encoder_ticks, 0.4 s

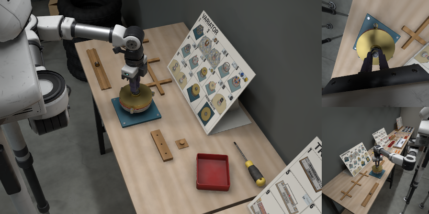R joints -96 98 88 125 83 87 18, 570 214 964, 0 0 -100, 73 68 0, 18. Torso joints 670. Base. Camera 248 -831 1982, 26 64 -72, 93 -36 3
958,3160,3049,3470,2987,3042,2252,18,670,0,0,2048

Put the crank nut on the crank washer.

961,3131,3036,3468,3004,3068,2879,0,668,0,0,2048
